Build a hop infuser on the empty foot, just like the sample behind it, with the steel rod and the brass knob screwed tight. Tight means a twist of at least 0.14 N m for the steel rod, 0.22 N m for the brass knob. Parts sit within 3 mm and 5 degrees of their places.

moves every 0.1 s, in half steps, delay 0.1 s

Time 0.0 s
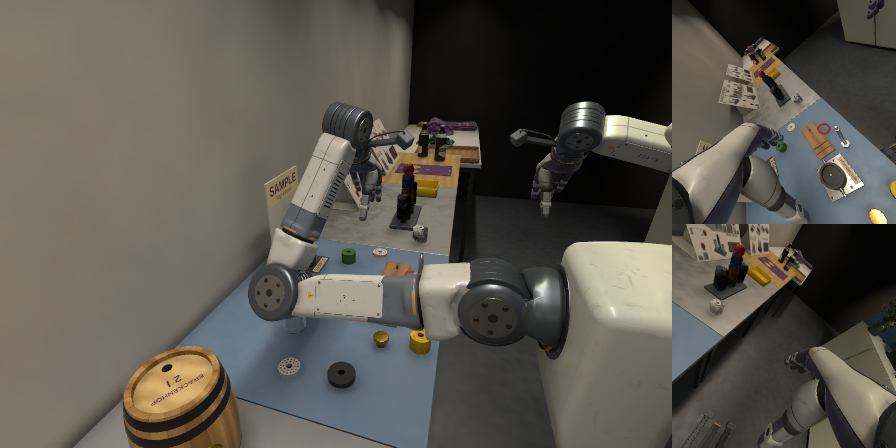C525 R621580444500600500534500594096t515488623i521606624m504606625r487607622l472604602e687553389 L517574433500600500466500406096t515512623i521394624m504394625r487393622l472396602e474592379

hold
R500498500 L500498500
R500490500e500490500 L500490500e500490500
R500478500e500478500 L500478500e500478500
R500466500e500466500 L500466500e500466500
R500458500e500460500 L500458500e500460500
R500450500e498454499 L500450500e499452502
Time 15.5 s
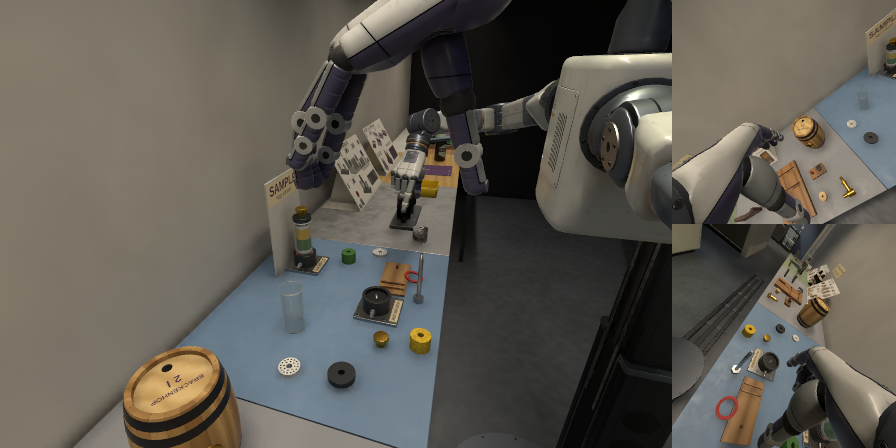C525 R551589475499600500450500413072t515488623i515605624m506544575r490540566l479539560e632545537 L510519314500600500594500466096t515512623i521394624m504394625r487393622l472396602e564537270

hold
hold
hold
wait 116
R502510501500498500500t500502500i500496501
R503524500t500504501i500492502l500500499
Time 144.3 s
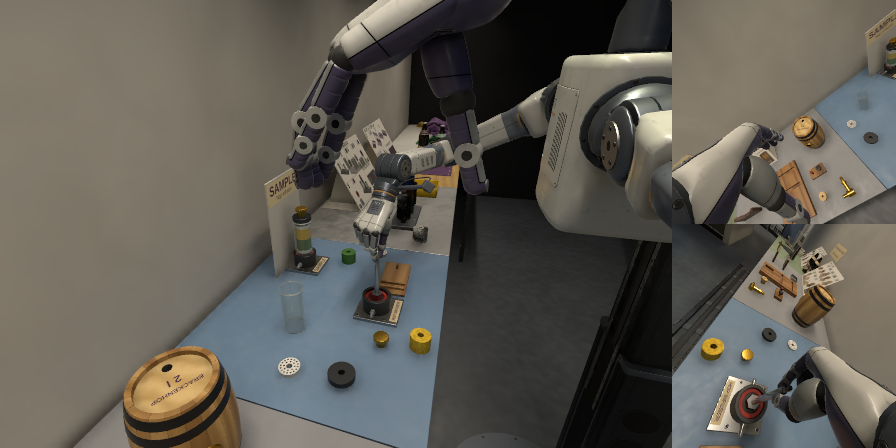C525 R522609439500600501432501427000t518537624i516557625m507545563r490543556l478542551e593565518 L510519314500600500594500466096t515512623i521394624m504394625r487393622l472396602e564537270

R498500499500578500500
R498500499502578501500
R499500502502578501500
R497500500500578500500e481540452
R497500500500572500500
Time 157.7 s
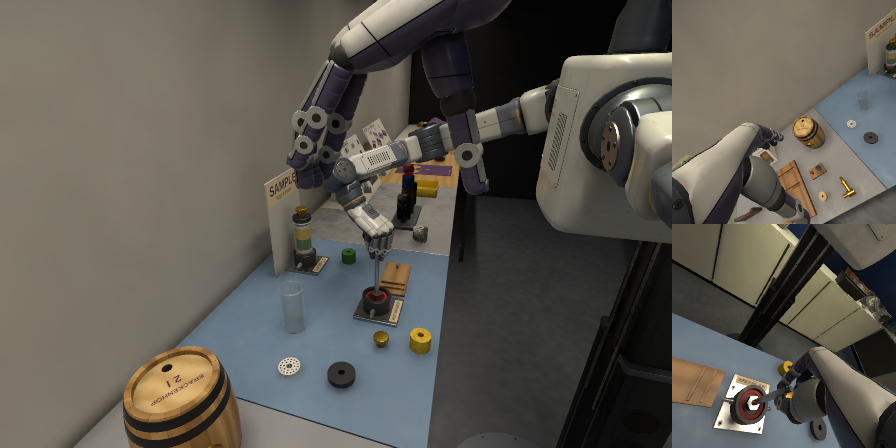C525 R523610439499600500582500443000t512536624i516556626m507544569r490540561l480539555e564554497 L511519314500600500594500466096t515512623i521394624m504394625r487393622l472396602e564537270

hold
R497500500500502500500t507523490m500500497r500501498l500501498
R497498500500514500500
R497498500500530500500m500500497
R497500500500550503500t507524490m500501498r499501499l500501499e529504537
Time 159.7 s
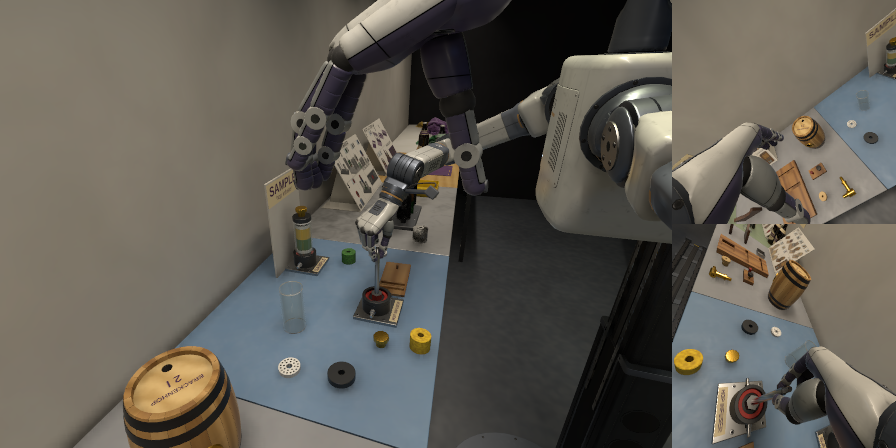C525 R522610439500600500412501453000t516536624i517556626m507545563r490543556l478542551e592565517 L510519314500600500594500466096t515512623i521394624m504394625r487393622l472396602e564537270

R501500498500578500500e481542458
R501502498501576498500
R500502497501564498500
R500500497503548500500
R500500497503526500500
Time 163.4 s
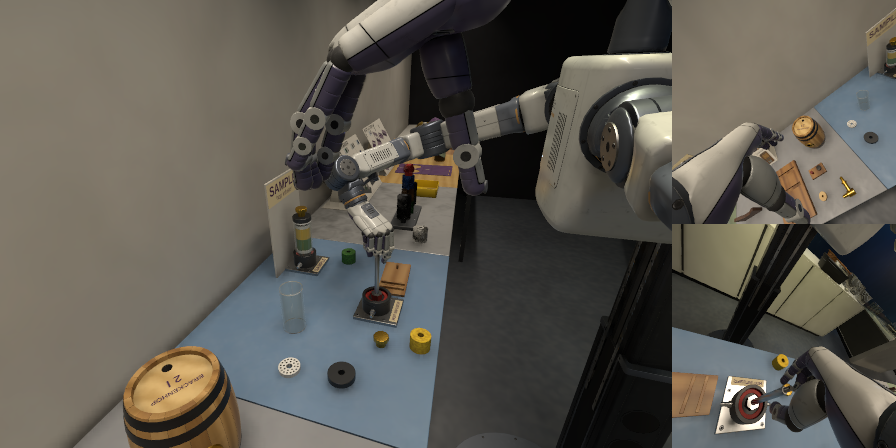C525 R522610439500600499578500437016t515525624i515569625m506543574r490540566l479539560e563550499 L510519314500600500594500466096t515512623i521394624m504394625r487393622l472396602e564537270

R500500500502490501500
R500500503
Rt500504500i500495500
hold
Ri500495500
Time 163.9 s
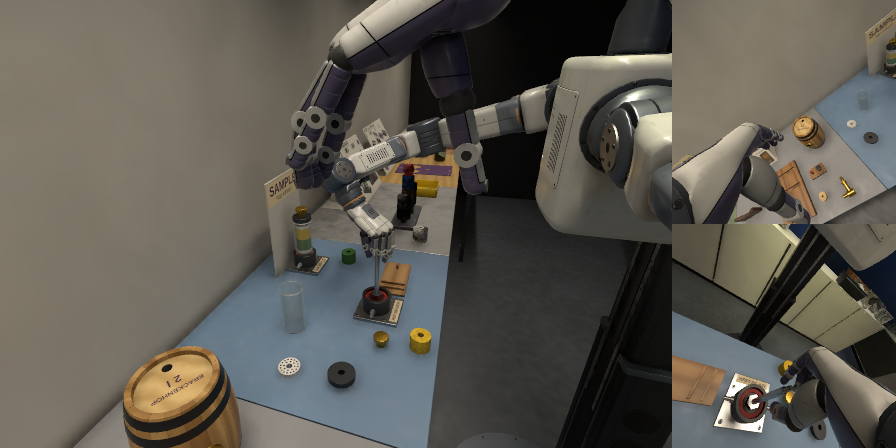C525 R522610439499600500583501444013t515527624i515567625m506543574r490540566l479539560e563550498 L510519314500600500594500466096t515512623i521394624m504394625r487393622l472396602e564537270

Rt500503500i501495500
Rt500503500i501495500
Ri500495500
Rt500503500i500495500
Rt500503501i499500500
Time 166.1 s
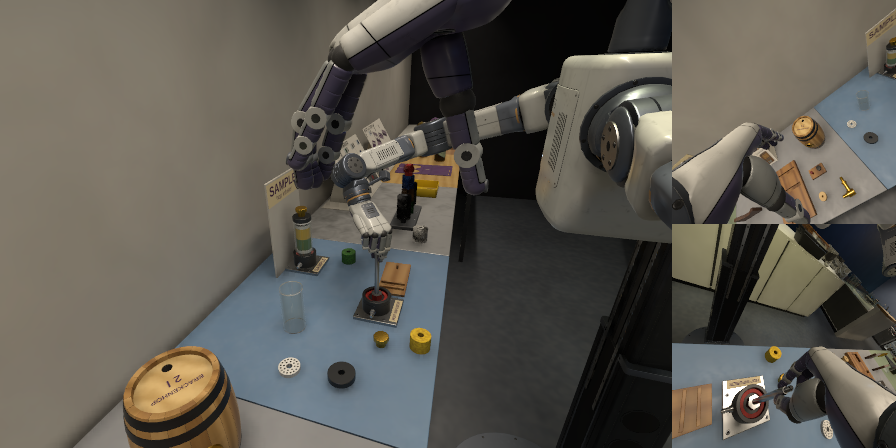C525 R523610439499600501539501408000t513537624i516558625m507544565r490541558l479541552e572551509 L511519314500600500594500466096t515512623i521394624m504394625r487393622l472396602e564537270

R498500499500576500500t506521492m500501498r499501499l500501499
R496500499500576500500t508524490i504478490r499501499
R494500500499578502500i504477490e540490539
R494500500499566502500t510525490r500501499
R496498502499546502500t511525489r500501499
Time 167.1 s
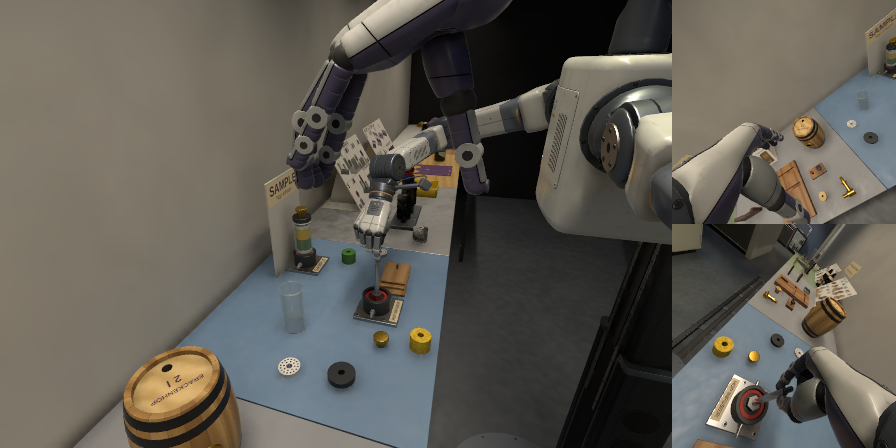C525 R523610439500600500451500413000t509538623i519555625m507545563r490543556l478542551e586550522 L511519314500600500594500466096t515512623i521394624m504394625r487393622l472396602e564537270

R496500502503558500500
R496500502502560501500
R496500502502546501500t519525489
R495500503500532500500
R499500502500498500500
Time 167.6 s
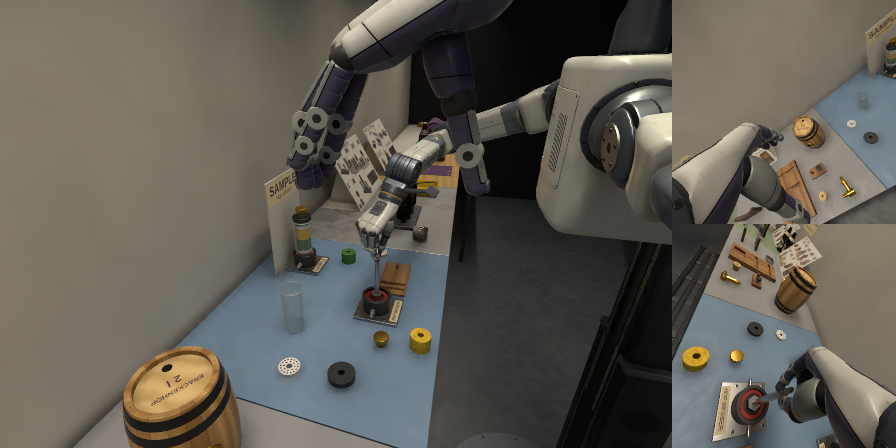C525 R523610438501600500421501439000t507538623i520554625m507545563r490543556l478542551e588555521 L511519314500600500594500466096t515512623i521394624m504394625r487393622l472396602e564537270

hold
hold
hold
hold
hold
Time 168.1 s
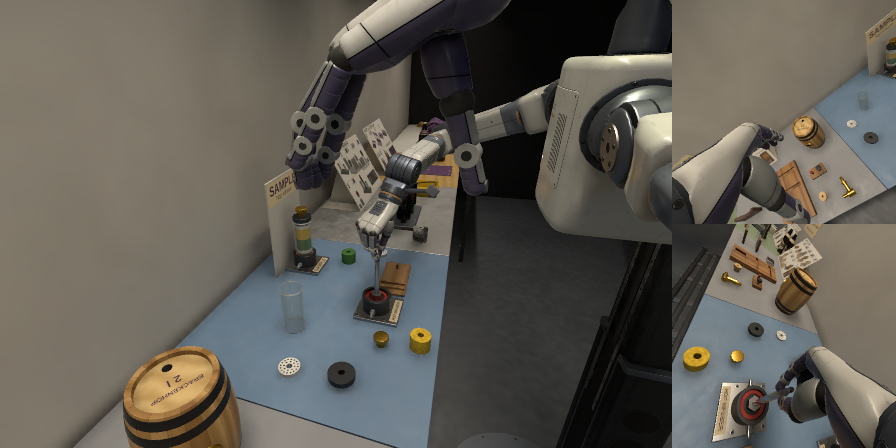C525 R523610438500600500424500435000t507538623i519554625m507545563r490543556l478542551e588554522 L511519314500600500594500466096t515512623i521394624m504394625r487393622l472396602e564537270

Rt522532483i502476487
R499500502500506500500t523533482i503475486
R499500502500512500500
R497500503500514500500i504476487
R495500503502516501500
R495500503502516501500i504477488
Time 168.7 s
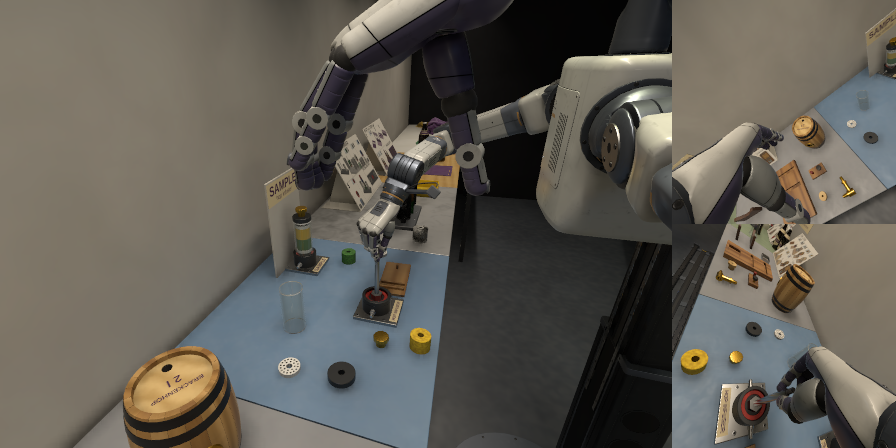C525 R523610438500600500420500440000t509537623i517554624m507545563r490543556l478542551e589556521 L511519314500600500594500466096t515512623i521394624m504394625r487393622l472396602e564537270

R496500505500516500500
R496500505500512500500
R495500503501508498500t519535481i504476487
R496500507503506500500t492514493i505473485
R501498511503506500500t489502501i505477487
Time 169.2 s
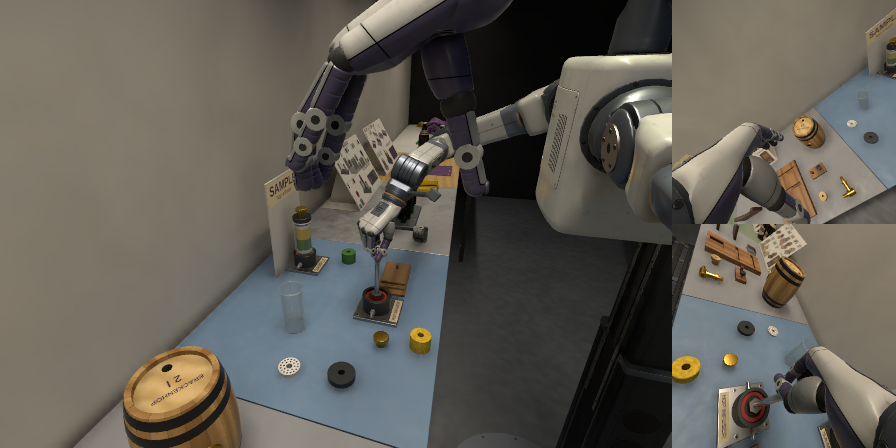C525 R522610437501600500415501448000t531565610i517548622m507545563r490543556l478542551e588557520 L510519313500600500594500466096t515512623i521394624m504394625r487393622l472396602e564537270

R505500504500498500500t489500502i504480488
Rt490502500i504479487
hold
Ri504480488
hold
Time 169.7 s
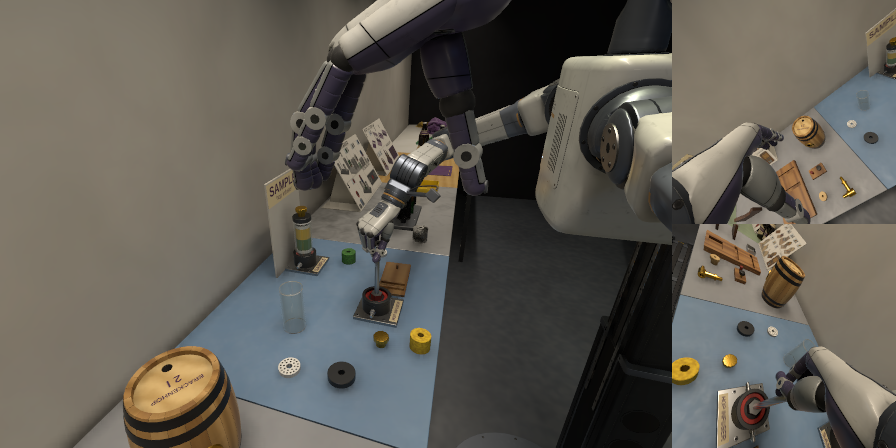C525 R522610436500600500415500448000t529564612i518546622m507545563r490543556l478542551e588558520 L510519314500600500594500466096t515512623i521394624m504394625r487393622l472396602e564537270

hold
hold
hold
hold
hold
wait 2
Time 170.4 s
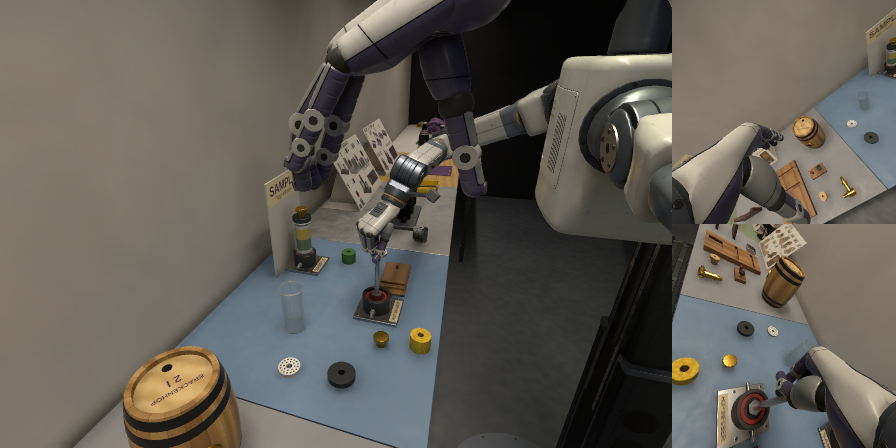C525 R522610436500600500415500448000t529564612i518546621m507545563r490543556l478542551e588558520 L510519314500600500594500466096t515512623i521394624m504394625r487393622l472396602e564537270

Rt489501500
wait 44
R502500501500500500500
hold
hold
hold
R500500500500500500500
hold
hold
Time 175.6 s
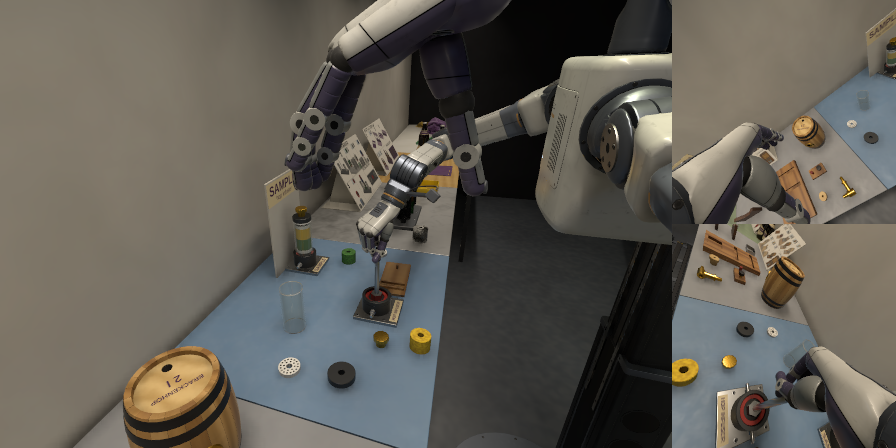C525 R522610436500600499415499448000t530564612i518544621m507545563r490543556l478542551e588558519 L510519314500600500594500466096t515512623i521394624m504394625r487393622l472396602e564537270

Rt489502500
R500500500
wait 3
Rt492502499
Rt491498502i502489494m500500501r500500501l500500501
Rt489482508i499507501m500500502r500499502
Rt488467512i497525505m500497508r500498505l501498505
Rt488465512i497526505m500499506r500498508l500498504
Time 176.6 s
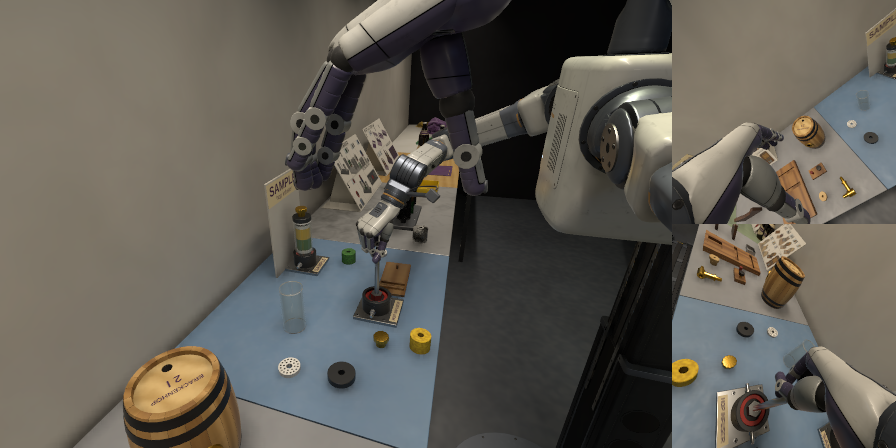C525 R522610436500600499415500448000t529560613i518547621m507545564r490542558l478542552e588558519 L510519314500600500594500466096t515512623i521394624m504394625r487393622l472396602e564537270

Rt490470509i498523504r500499507l500499503
Rt494482502m500500502l500500502
Rm500500502r500500502
Rm500500504l500500502
hold
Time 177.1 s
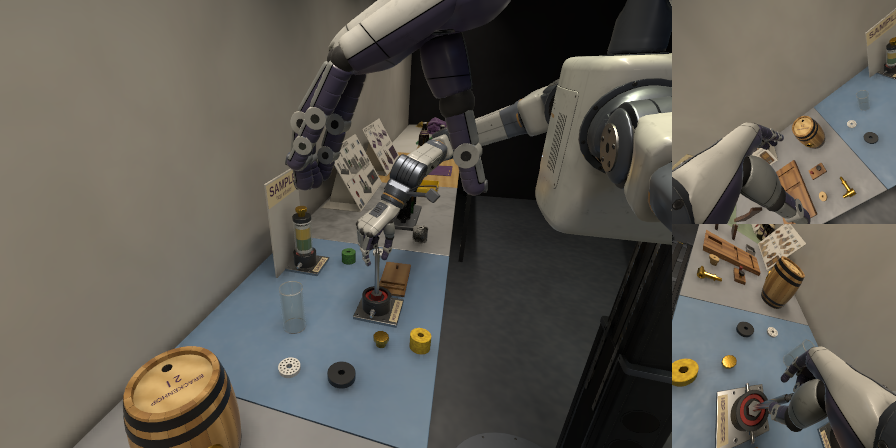C525 R522610436500600499415500448021t516522624i515573626m507543571r490540566l478540557e588558519 L510519314500600500594500466096t515512623i521394624m504394625r487393622l472396602e564537270

Rl500500502
hold
Rl501499501
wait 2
R503500508497500497500
R505500515494500495500
R503502518491500492500
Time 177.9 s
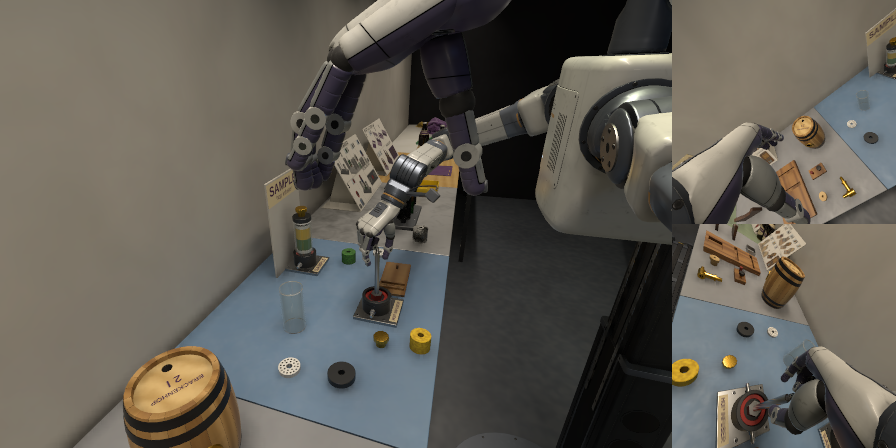C525 R522610437501600498415500448023t515521624i515573626m507544574r490540566l479539559e589557520 L510519314500600500594500466096t515512623i521394624m504394625r487393622l472396602e564537270

R501502517488500492500m499500501
R501502514484502491500
R501502511482502490500
R499502507479500487500
R498502506478500486500
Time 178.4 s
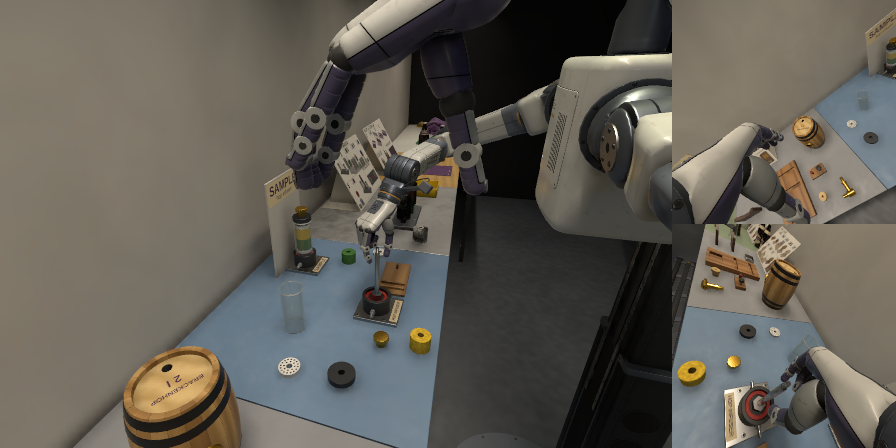C525 R523610440509599486415500448023t515521624i515573626m506544575r490540566l479539559e593556523 L510519314500600500594500466096t515512623i521394624m504394625r487393622l472396602e564537270

R498502506476500485500
R498504506476502485500
R496504505476502485500
R495504503475502486500
R496504502476500488500
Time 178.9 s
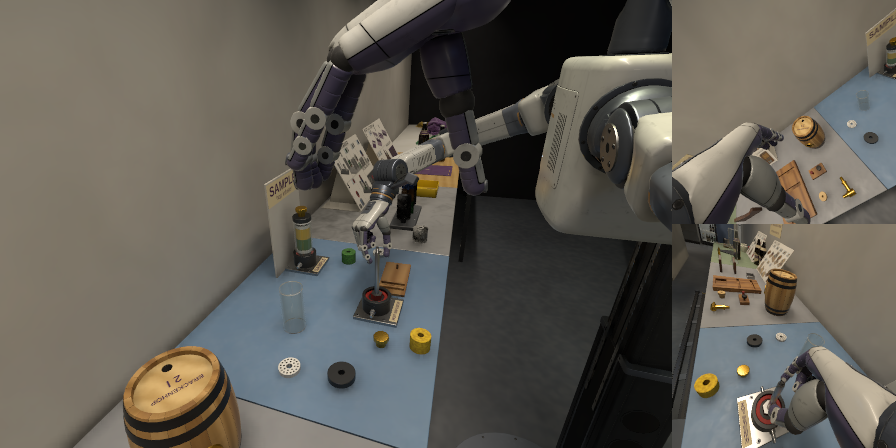C525 R523611440522591465414501449023t515521624i515573626m506544575r490540566l479539559e595558524 L510519314500600500594500466096t515512623i521394624m504394625r487393622l472396602e564537270

R497504503476500488500
R500506503475500486500
R500506503476502485500
R500506503476502485500
R497506503475500486500t500501500i500498499
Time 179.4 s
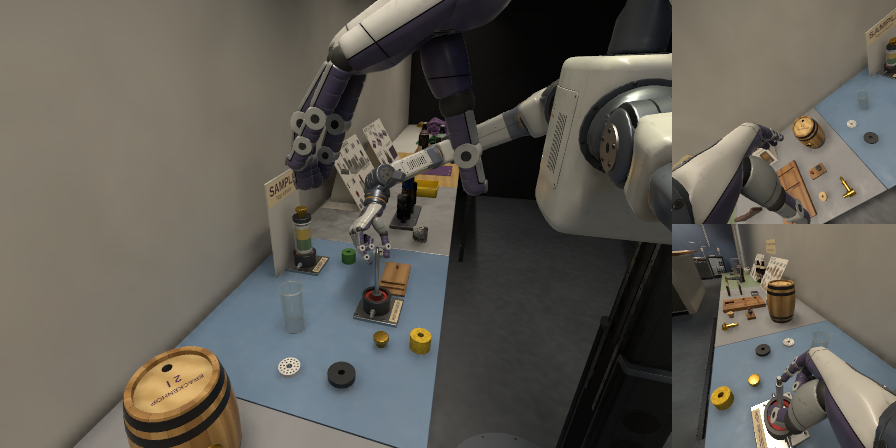C525 R523611440532579447414500449023t515521624i515573626m506544575r490540566l479539559e597563522 L510519314500600500594500466096t515512623i521394624m504394625r487393622l472396602e564537270

R497506503475500486500i500499500
R497506503478500486500t499500500
R497506503478500486500t500504499i500496499m500500499r500500499
R497508503475500486500t500499500i500499500r500501500
R500508503475500486500t500504500i500496500
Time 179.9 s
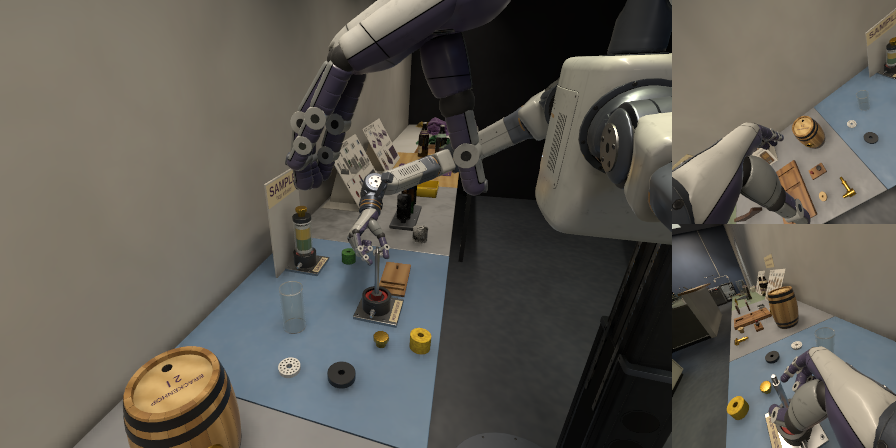C525 R523612441541561432414500449019t515523624i516570625m506544574r490540566l479539559e597570517 L510519314500600500594500466096t515512623i521394624m504394625r487393622l472396602e564537270

R499508504476500485500t500498501i499502501r500500501
R499506502478500486500t500505499i500495499r500500499e493516484
R500508500479500487500t500499500i499500500m500500501r500499500
R499506502481500489500
R500506503484500491500t500498501
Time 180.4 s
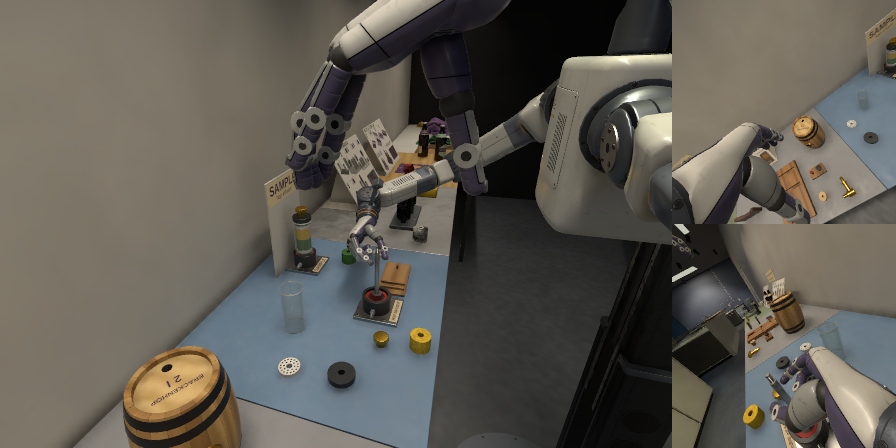C525 R523613441547541421414500449017t515524624i515569625m506543574r490540566l479539559e596576512 L510519314500600500594500466096t515512623i521394624m504394625r487393622l472396602e564537270

R500504503487500494500i500501500
R502504501490500494500
R500502500
hold
hold
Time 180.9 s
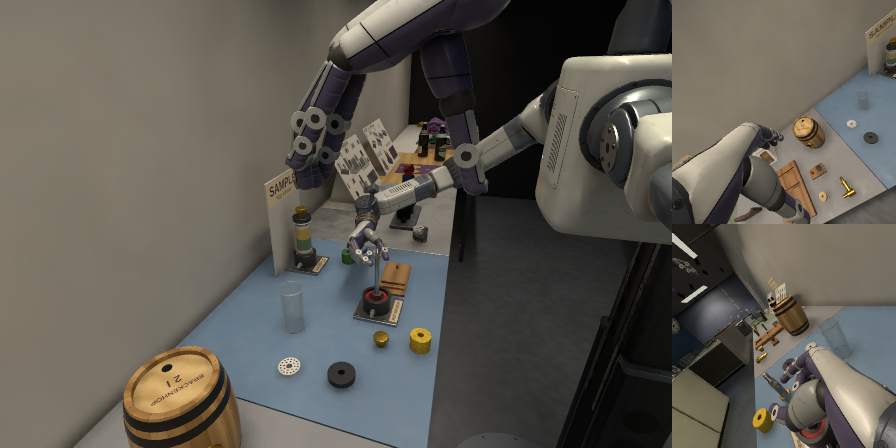C525 R523614441548531418414500449019t515523625i515571626m506544574r490540566l479539559e596578510 L510519314500600500594500466096t515512623i521394624m504394625r487393622l472396602e564537270

R497500497t500504499i500497499
R495500496t501512498i501489498m500500498r500501498l500501499
R495500493t500504499i500497499m501500500r500501500l500501500
R497500495t501511498i501490498m500500498r500501498l500500499
Rt499500500i499500500m500500501r500500501l500500501
Rt500509498i501491498m500500498r500500499l500500499
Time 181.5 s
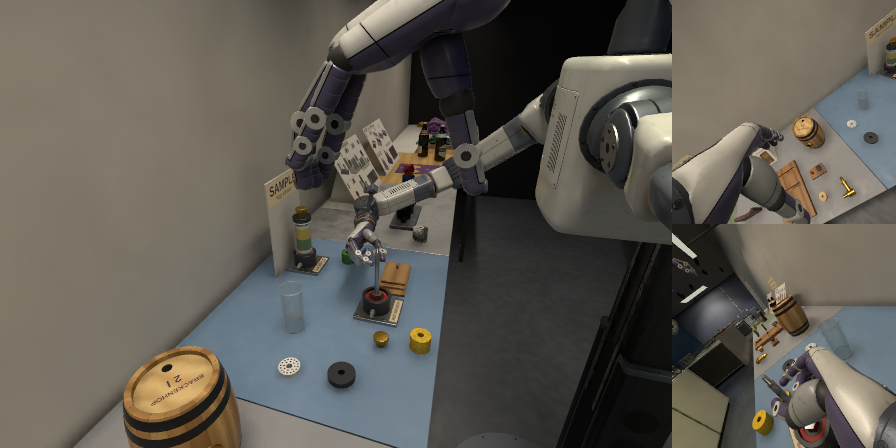C525 R522614440548531418414500449005t516533623i516562624m506543573r490541565l479539558e595578510 L510519314500600500594500466096t515512623i521394624m504394625r487393622l472396602e564537270

Rt499499502i499502502m500500501r500500501l500500501
Ri500501502m500500501r500500501
Rt500499501i500502501
Rt501513496i502487496m500500498r500500498l500500499
Rt502523491i503478491m500500497r500500497l501500497
Rt500498500i499501501m500500501r500500501l501500500
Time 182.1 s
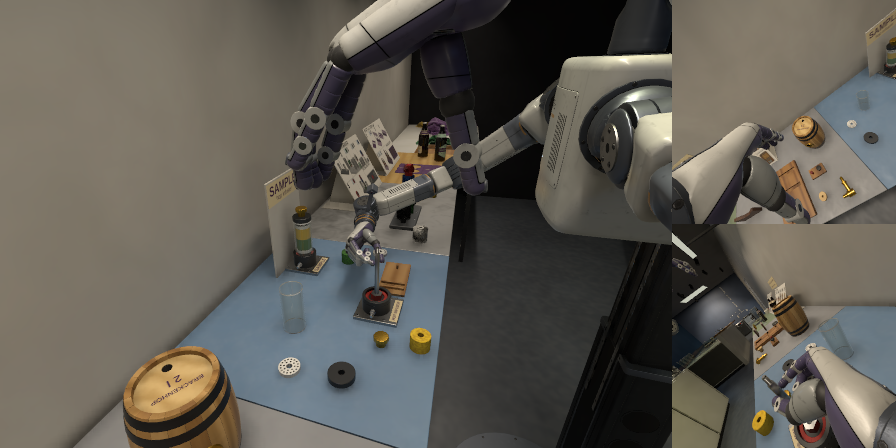C525 R522614440548531418414500449000t515536624i516558624m506543573r490541565l478539559e595578510 L510519314500600500594500466096t515512623i521394624m504394625r487393622l472396602e564537270

Rt501507498i501497499m500500501r500500501
Rt502516494i502487495m500500498r500500498l500500499
Rt503524491i504479491
Rm500500497
Rm500500497r500500497l501500498
